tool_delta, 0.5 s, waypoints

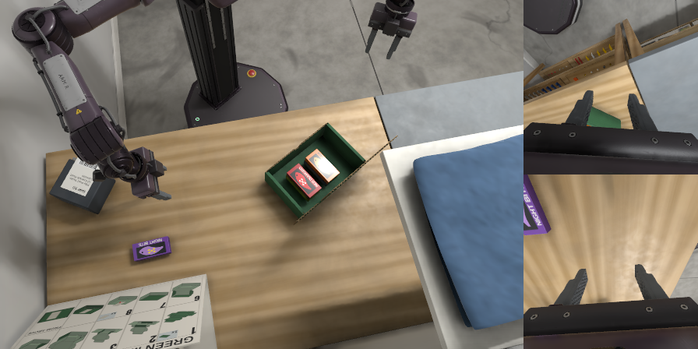R -251 935 305, 27 96 6, -24 0 97, 70. L 336 881 678, -11 96 -27, 94 1 -33, 51. Base. Camera 1054, 1 94 33, 100 -1 0

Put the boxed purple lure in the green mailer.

R501497502500500500500 L497501502500500500500 B547418500
